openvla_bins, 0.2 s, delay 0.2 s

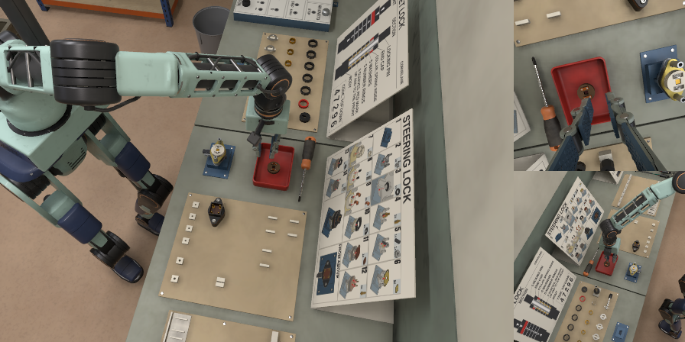R 22 -55 1031, -2 48 88, -99 -12 4, 24. Base. Camera 1768, 0 -49 -87

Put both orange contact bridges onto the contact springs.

130 131 132 128 128 128 44 128 128 128
